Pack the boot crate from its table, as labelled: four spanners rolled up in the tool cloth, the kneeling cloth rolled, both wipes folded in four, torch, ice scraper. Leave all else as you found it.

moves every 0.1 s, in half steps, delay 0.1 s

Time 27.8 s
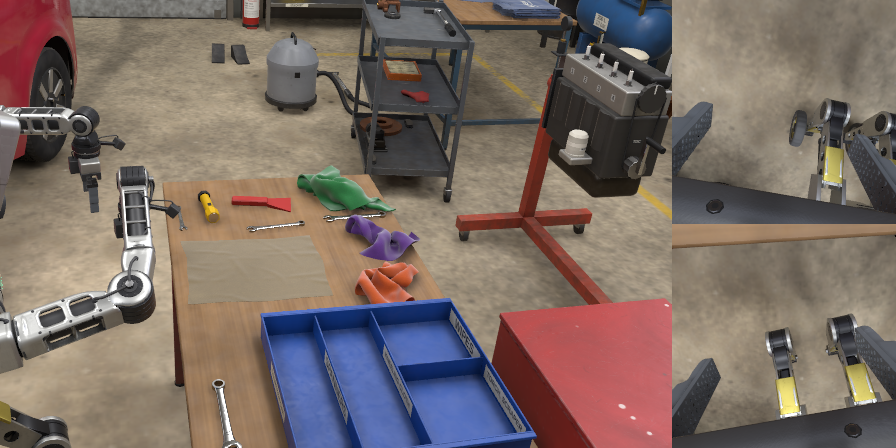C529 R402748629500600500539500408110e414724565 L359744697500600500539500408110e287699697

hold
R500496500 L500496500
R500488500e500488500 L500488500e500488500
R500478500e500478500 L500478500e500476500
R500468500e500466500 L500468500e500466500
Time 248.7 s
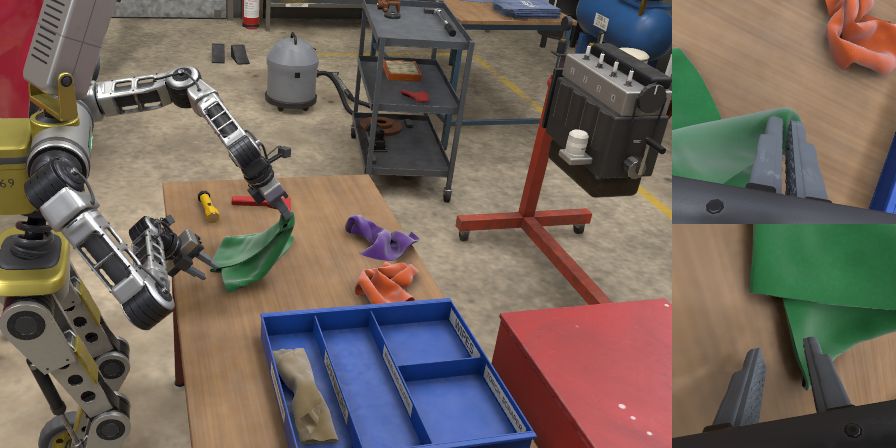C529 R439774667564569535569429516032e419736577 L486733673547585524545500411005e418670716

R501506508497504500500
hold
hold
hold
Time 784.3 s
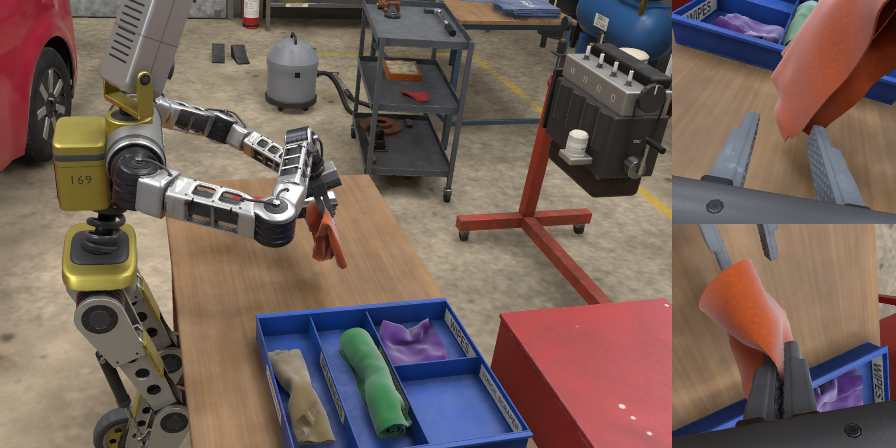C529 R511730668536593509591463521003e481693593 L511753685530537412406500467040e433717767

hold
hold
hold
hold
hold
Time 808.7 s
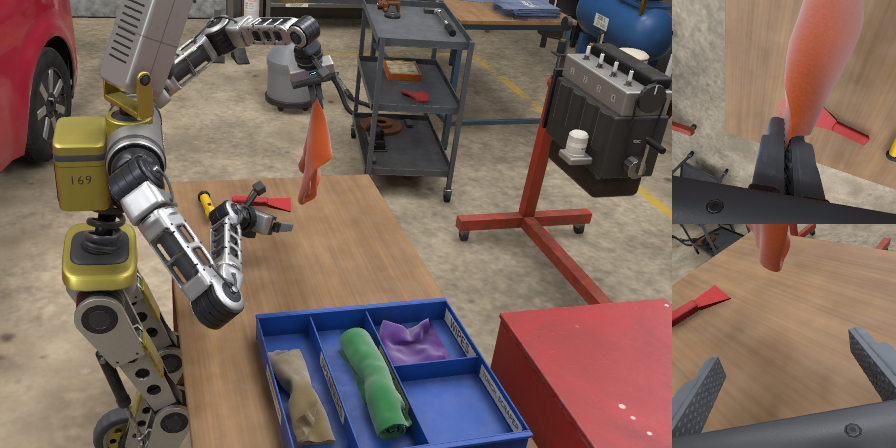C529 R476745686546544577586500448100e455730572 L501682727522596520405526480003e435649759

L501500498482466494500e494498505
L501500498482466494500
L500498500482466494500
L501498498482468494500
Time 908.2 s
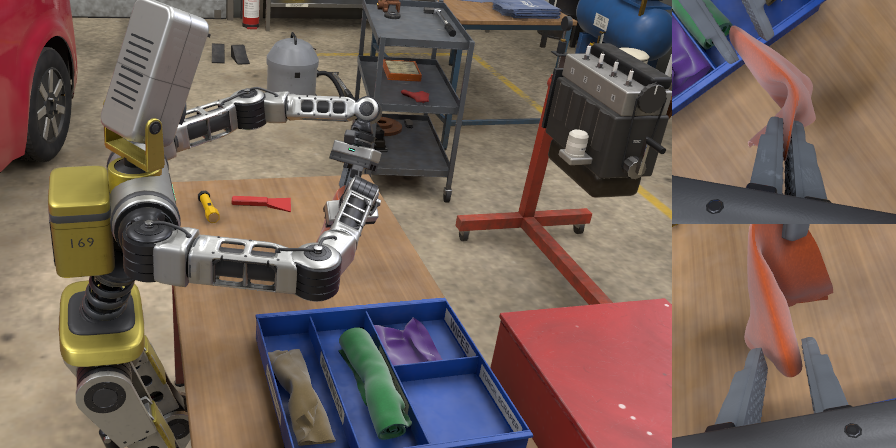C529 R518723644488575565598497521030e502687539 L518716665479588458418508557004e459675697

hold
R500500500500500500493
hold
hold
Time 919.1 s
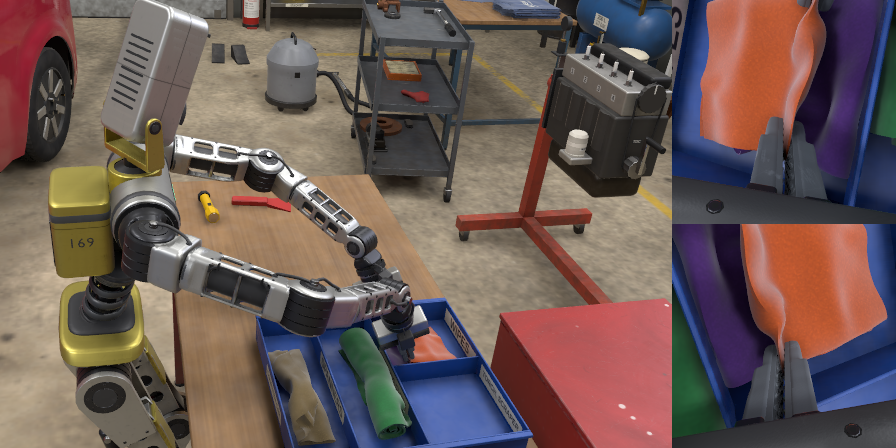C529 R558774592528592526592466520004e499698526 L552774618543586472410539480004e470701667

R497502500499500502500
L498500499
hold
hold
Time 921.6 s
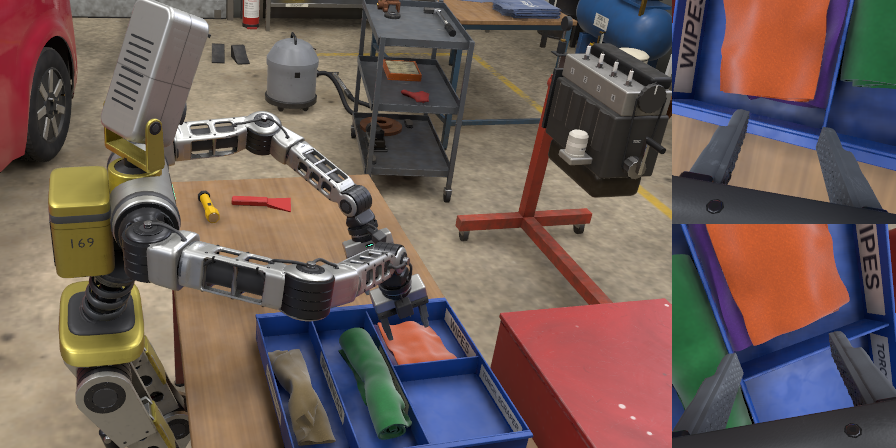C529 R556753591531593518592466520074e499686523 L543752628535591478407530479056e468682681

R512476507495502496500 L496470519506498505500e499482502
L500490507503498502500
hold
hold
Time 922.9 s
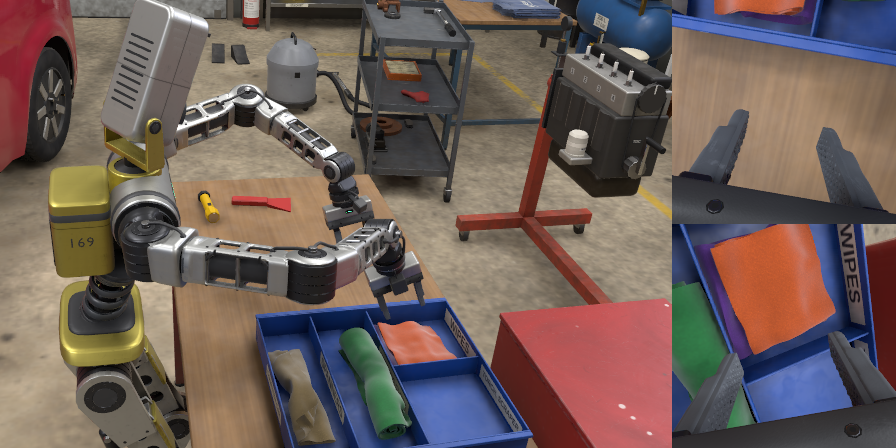C529 R553745598534593515591464520070e500681527 L528744652527595483405524479056e455673701

R475490524e502488511 L432496582500500507500
R475490524 L434496580501500506500
R475490524503500500496 L434496580501500506500e428498547
R475490524 L436498577500500507500e428500541
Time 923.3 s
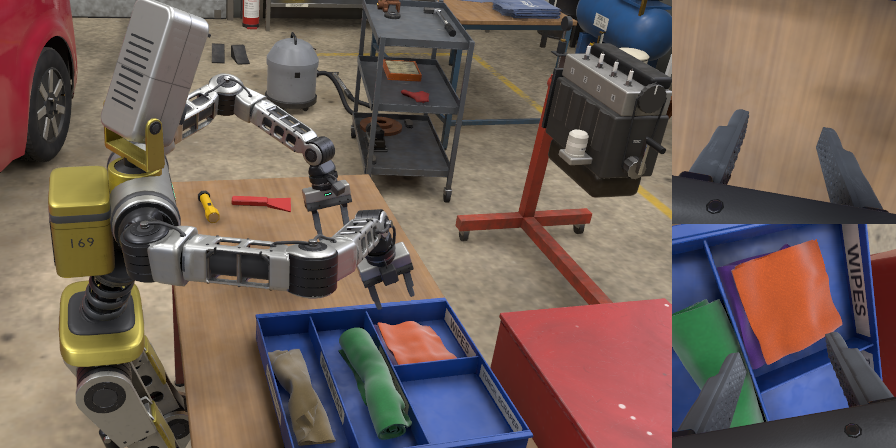C529 R548743603533593516591464520066e500679529 L514743669524596483404520479056e440673714

R476490522503498500500 L436500574500500507500e428506537
R475488524 L436500574501500506500e426510533
R475488524 L436500577501500506500e424512529
R475492524501500498500 L434502576501500506500e422516525
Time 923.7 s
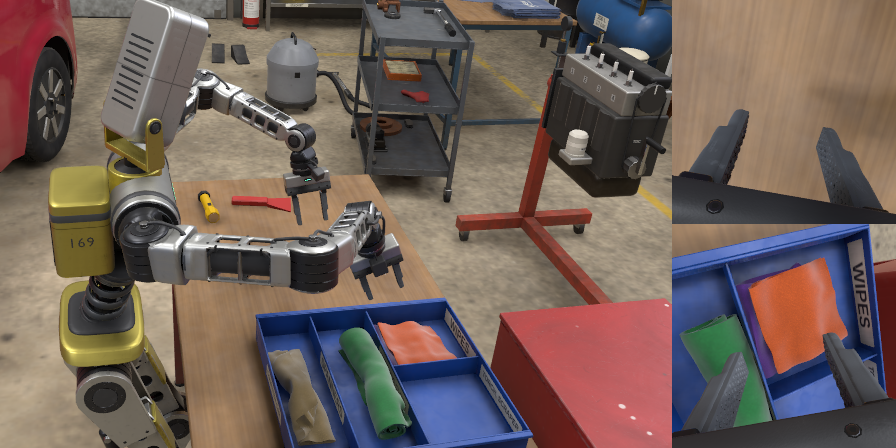C529 R542741608534592518591463520062e500678531 L500743686520596483404516479056e424673723

R476496522501500498497 L434508573501500506500e427516518
R475498521503498500507 L434512573501500506500
R475496521 L434510576501500506500
R475494521501500498500 L436510577502500504500
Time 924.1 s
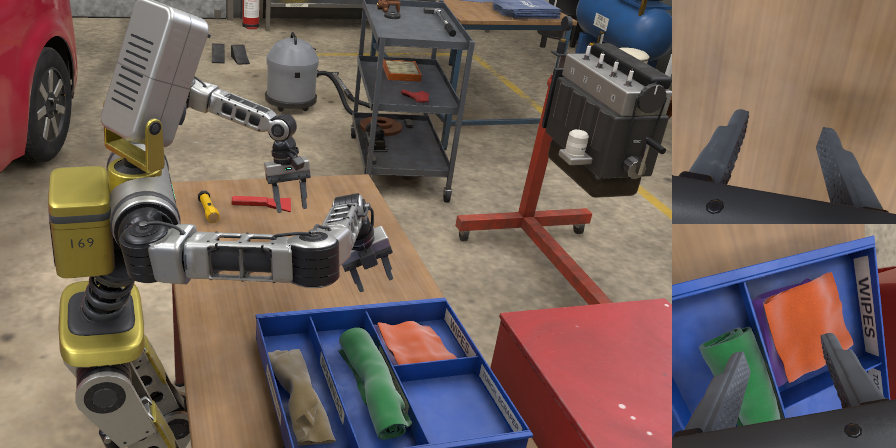C529 R537739613534592519590462520059e501677534 L486744702516597483403512479056e408677728

R473496520501500498500 L436512577502500504500
R473496520 L434512576502500504500
R473496520501500498500 L433510575504500505500
R473494520501500498500 L433510577504498505500
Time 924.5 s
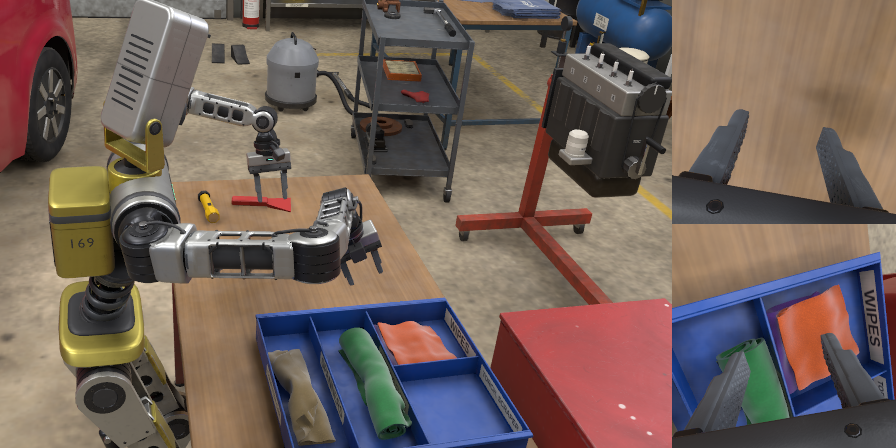C529 R531738617535591520590461520059e501676536 L473746718514598484403510479056e393683729

R473496520501498498503 L435512579501498506500
R476496519 L436512574501500506500
R475496521501500498495 L436510570
R475496521e500490520 L435510571502500504500
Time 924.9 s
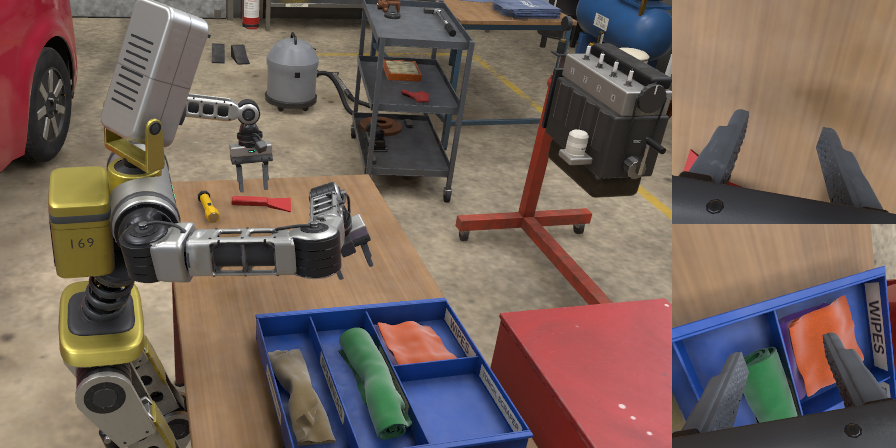C529 R526737622536591521589460520062e501676539 L459748735510598485403507479056e383687727

R475496521503500500496e500490517 L434510573504500505500
R475496521 L434510573504500505500
R475496521501498498500 L436510570502500504500
R472496521 L443514565499498504500
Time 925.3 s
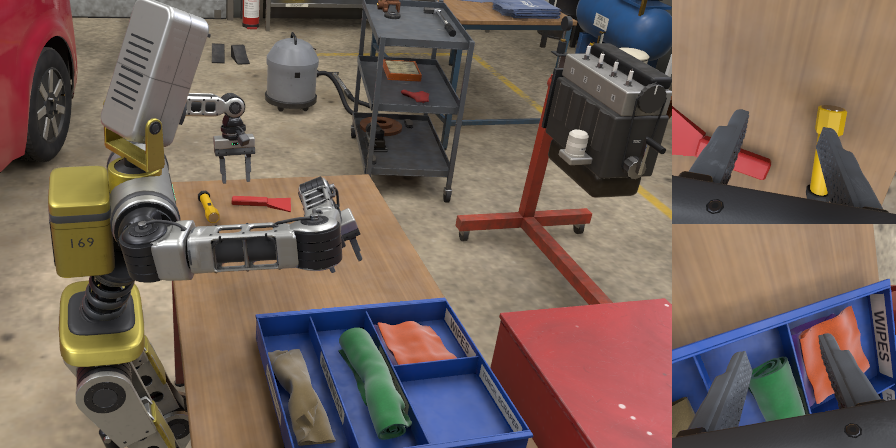C529 R521736626537590522589459520056e501674543 L445750751508599487402505479056e377689725

R471498523501500498500 L452518559
R471498523 L459524556499498502500
R468496524503500500500 L457526555499500502500
R466496522 L457526555498500503500
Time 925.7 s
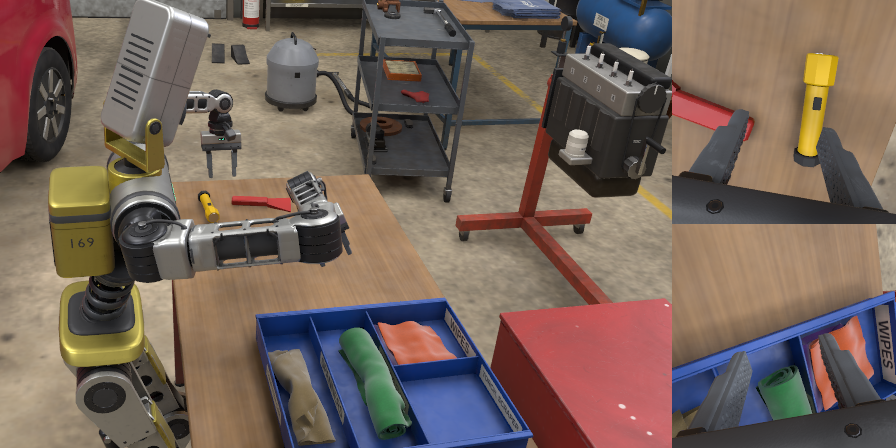C529 R515736631538590523588458520056e501674548 L434754764506599486403503478056e377689725

R467496521501498498500 L457526555498498503500
R469498522 L458524554
R469500522 L460520548499500502500
R479500515 L475512531499500502500
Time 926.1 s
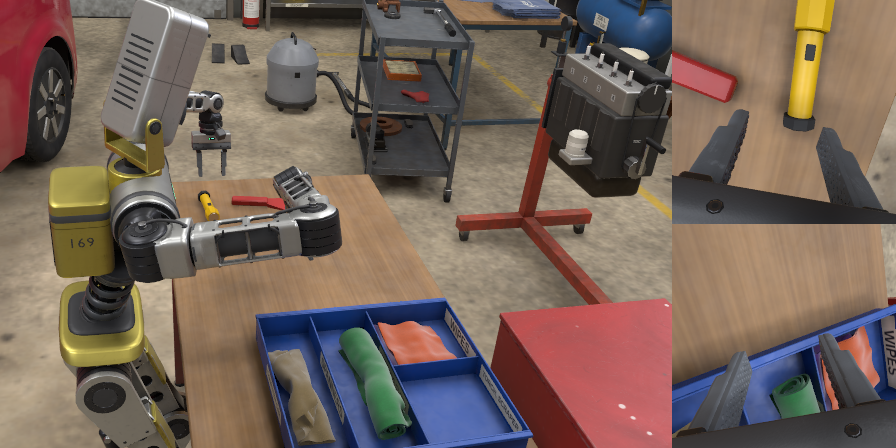C529 R508735636538589524588457520056e501673553 L425760776504599484403500477056e383688727

hold
hold
hold
L500514490494496498503
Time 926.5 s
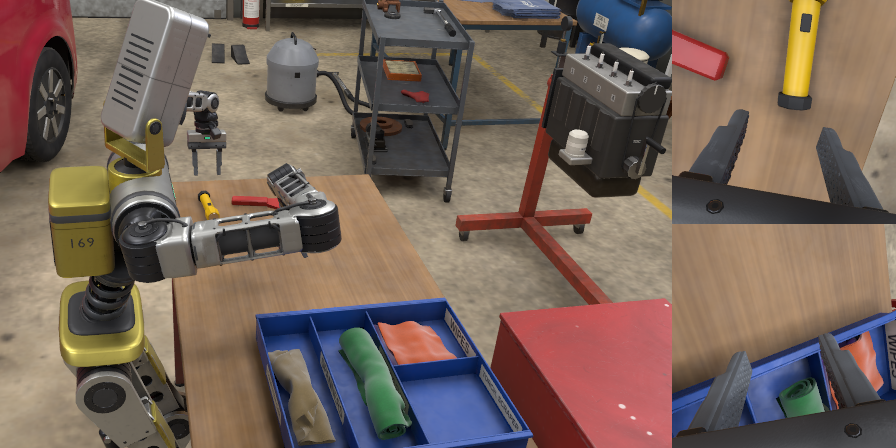C529 R505735638538589524588457520056e501673556 L422761779504598483403500477056e387687728

L500528480491492496500
L499536474488492496495
L497536473488492496500
L499534474488492496500
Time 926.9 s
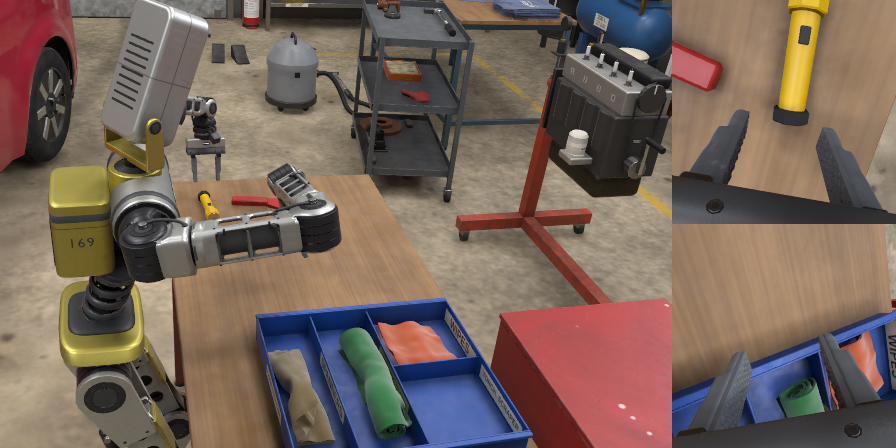C529 R505735638538589524588457520056e501673556 L422766776506597478404500473054e387688728

L499534477488492496500
L501534481
L503536485
L506538485
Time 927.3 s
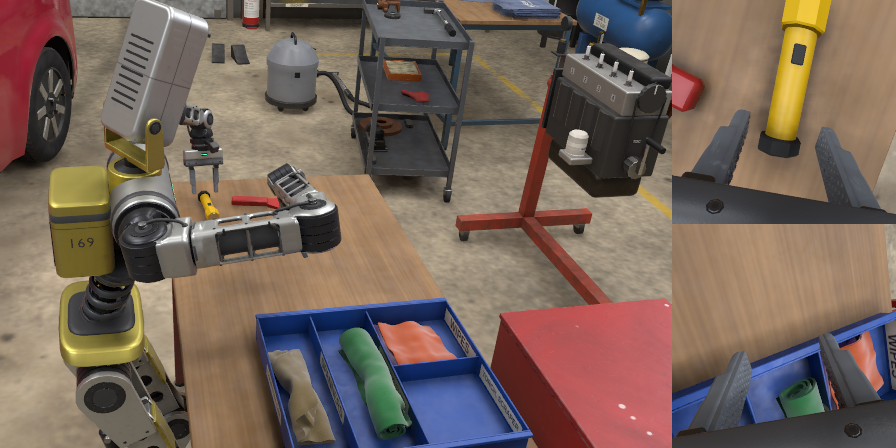C529 R505735638538589524588457520056e501673556 L422774771510595471405500468054e390690728

L508536486
L504522491
hold
hold
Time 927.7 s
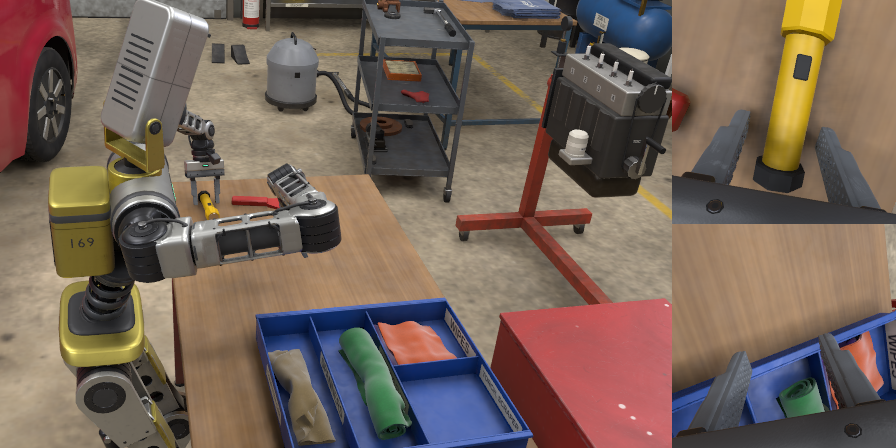C529 R505735638538589524588457520056e501673556 L423780768510595470405500468054e391691728

hold
L499502502501500498493
L496502502
hold
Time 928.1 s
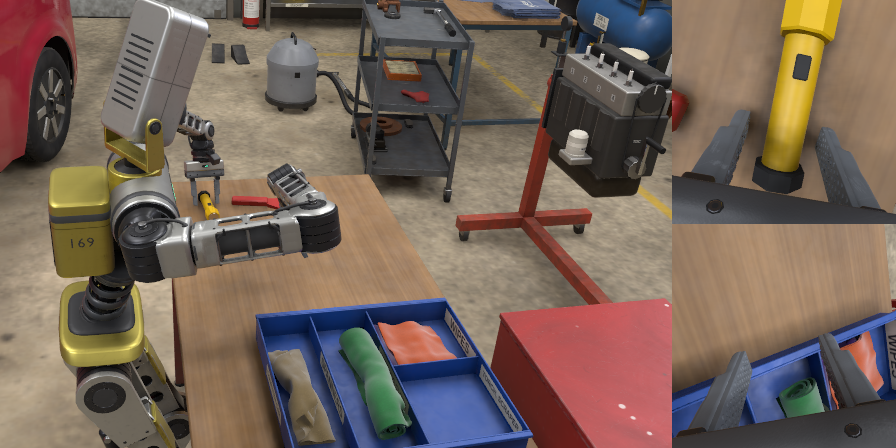C529 R505735638538589524588457520056e501673556 L423781768510595471405500468052e391691728

L500500500500500500493
hold
L500500500500500500493
hold
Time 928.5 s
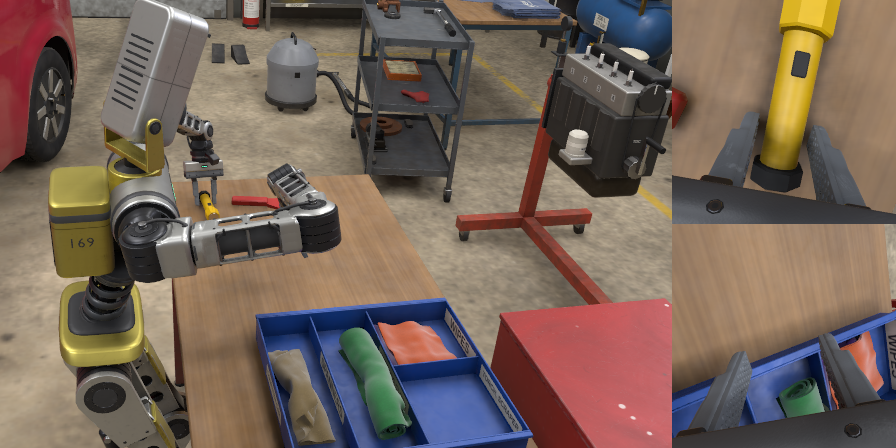C529 R505735638538589524588457520056e501673556 L422781769510595471405501468040e391691728

L500500500500500500493
hold
L500500500500500500493
hold
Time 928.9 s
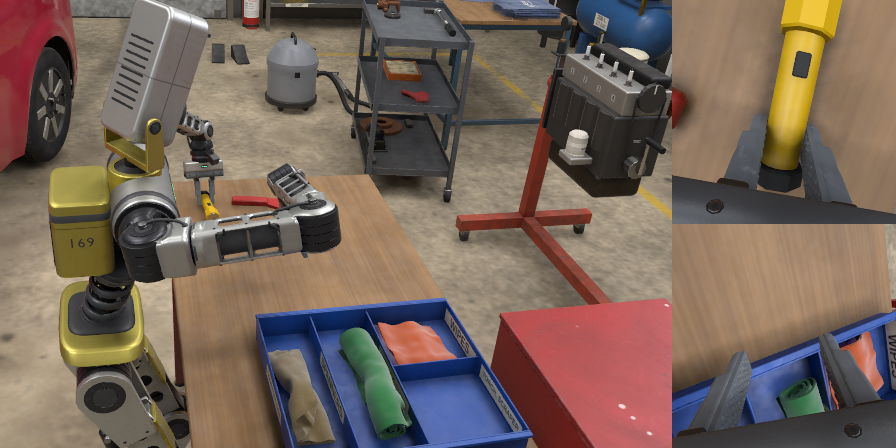C529 R505735638538589524588457520056e501673556 L422781769511595471405501468028e391691728

L500500500500500500493
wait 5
L503468492
L508438486499500502500
L517432477
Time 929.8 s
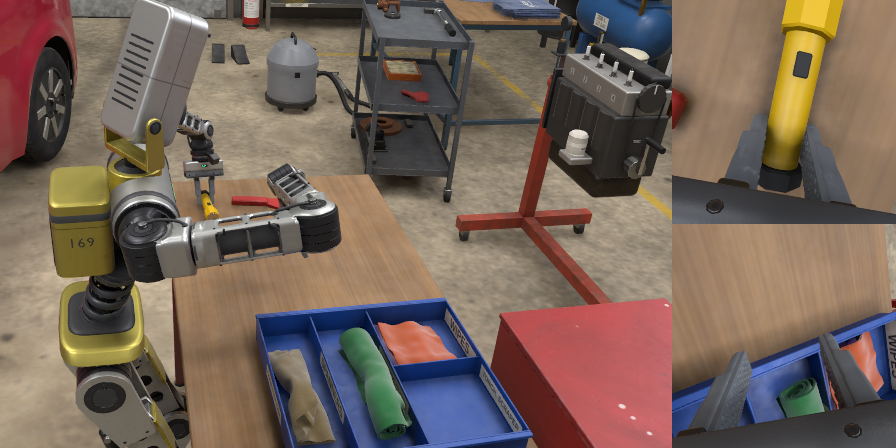C529 R505735638538589524588457520056e501673556 L423779768510595471405500468027e389690728

L525446466
L536462454498502499500
L545472446
L548476441
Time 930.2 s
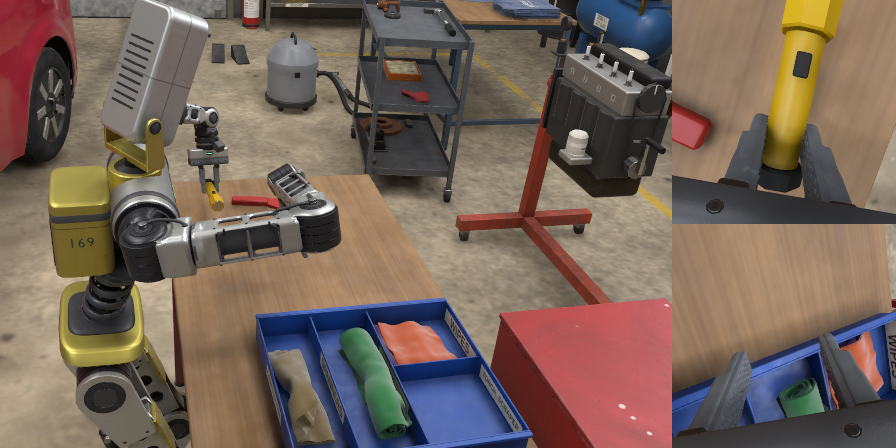C529 R505735638538589524588457520056e501673556 L428767761510595471405500469027e378688726

L550478442499502502500
L551478441
L551480441498502499500
L548478441498502499500
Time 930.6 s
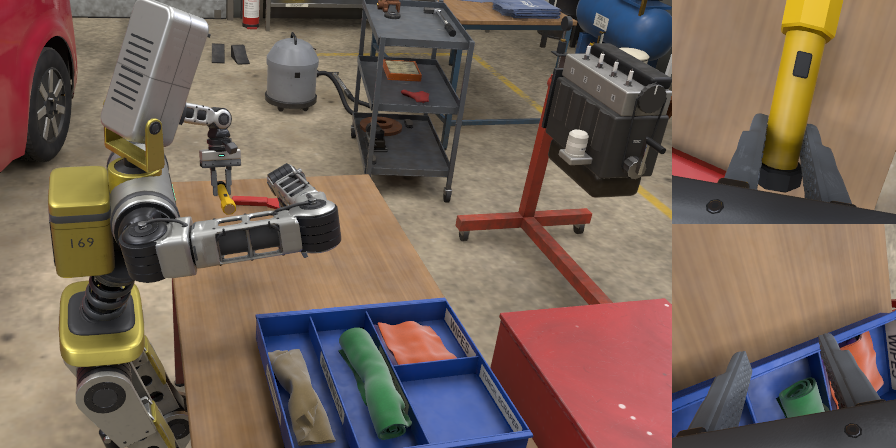C529 R505735638538589524588457520056e501673556 L438762749509595471405500470027e376688725

L547478443498502499500
L547476443
L545476442498502499500
L544476440
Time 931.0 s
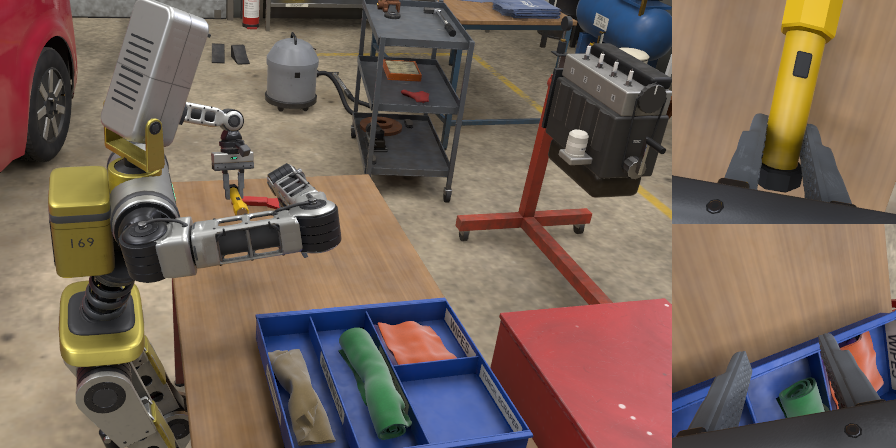C529 R505735638538589524588457520056e501673556 L448757736509595471404500471027e378688726

L545478442500504500500
L547478443
L550480442
L548486441498502499500
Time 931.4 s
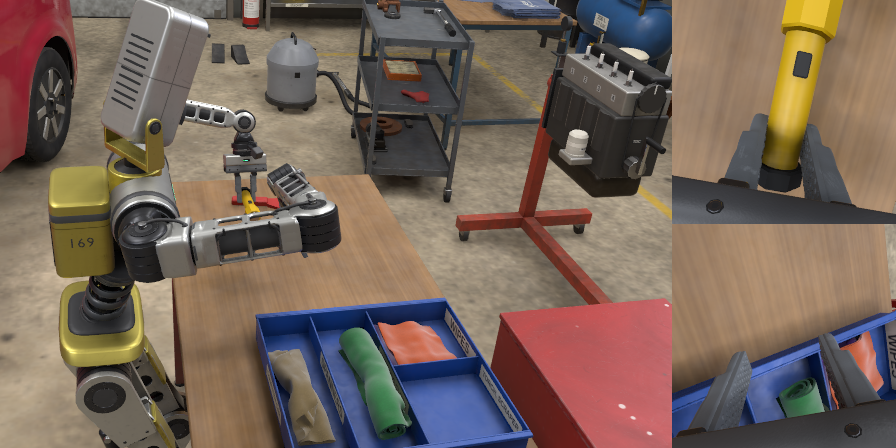C529 R505735638538589524588457520056e501673556 L457753723508595471404500473027e383687727

L548492441
L547494440
L545496439500502500500
L547496440
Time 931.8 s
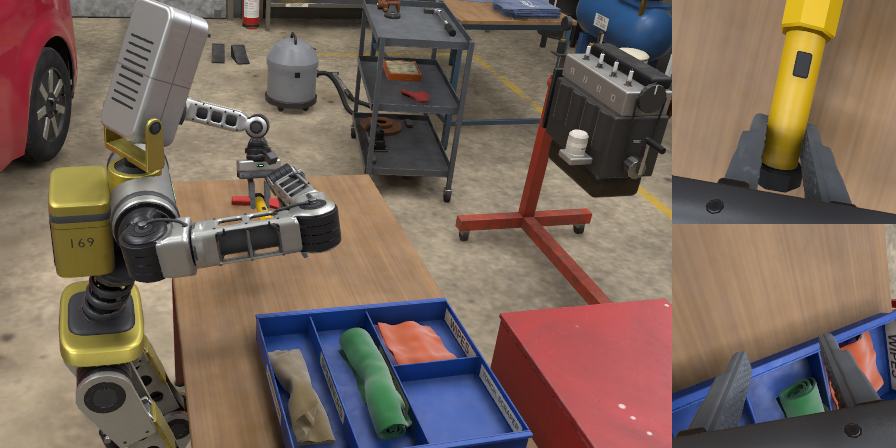C529 R505735638538589524588457520056e501673556 L467751711508595470404500474027e392686728

L549496439498502499500
L550494442498502499500
L549494444
L548494441500502500500e562492493
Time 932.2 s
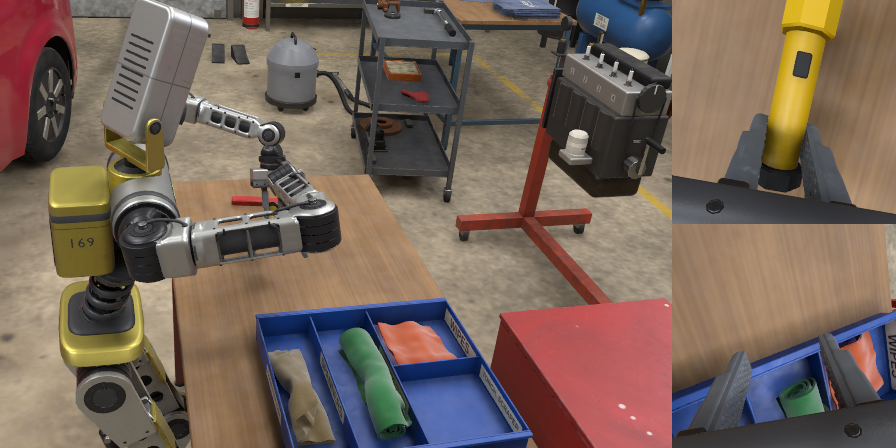C529 R505735638538589524588457520056e501673556 L477750698508595470403500475027e403686729

Re499496502 L548496438e564490490
L548496438
L549498439498502499500
L549496439
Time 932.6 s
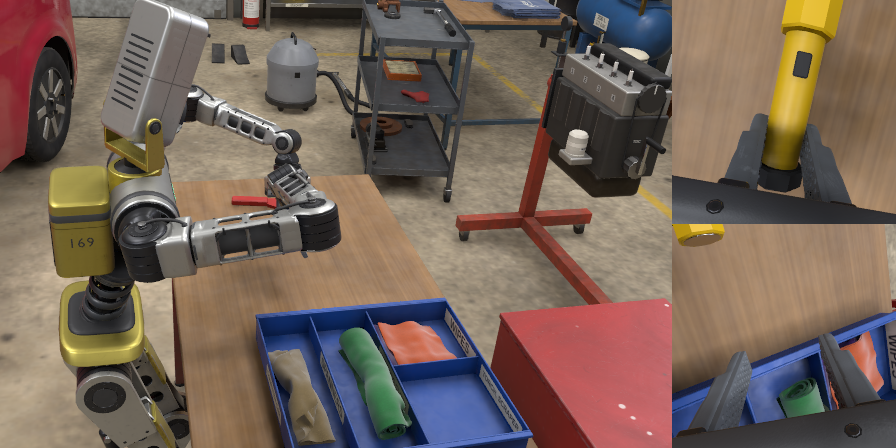C529 R505735638538589524588457520056e501673556 L487749685507595470403500476027e417685726

L548498441500502500500
L549498439500502500500
L547498443e561492471
L530498465e540494480
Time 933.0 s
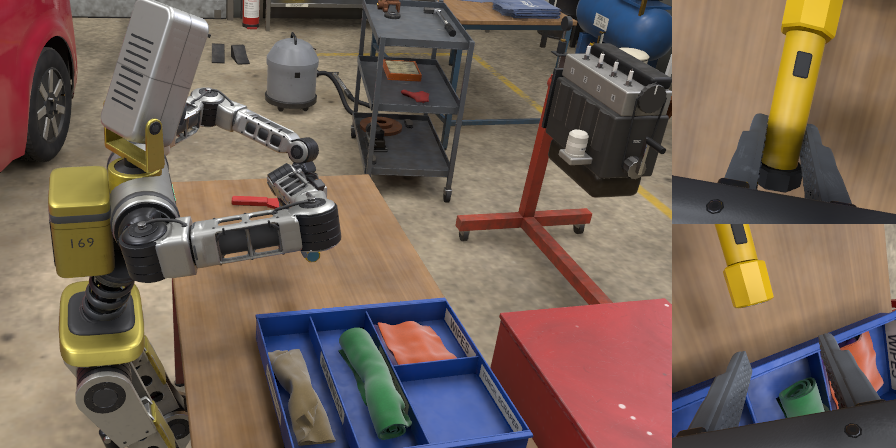C529 R505735638538589524588457520056e501673556 L498749672507595470403500478027e431685721

hold
L500498500
hold
R499500502
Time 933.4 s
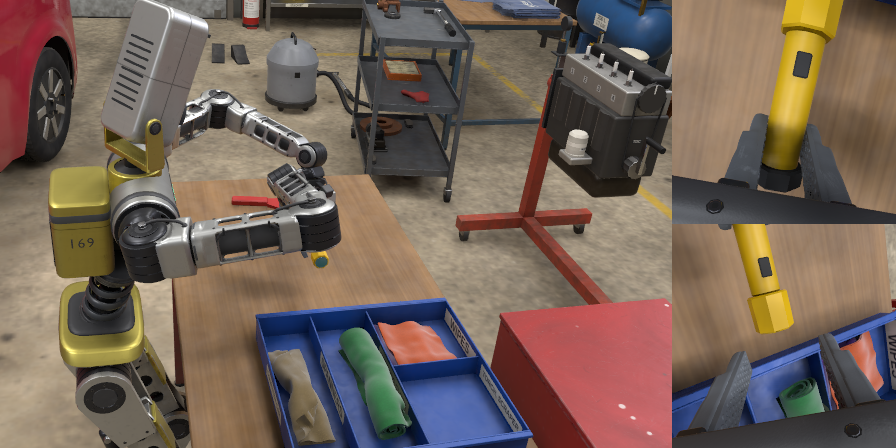C529 R505735638538589524588457520056e501673556 L502749667507595470403500478027e436684719

R495504514502500501500 L497500500498500503500
R493508527502500504503 L497498500497502508500
R492508531 L500498500496502512500
R491508533499500504496 L501498498496500512500
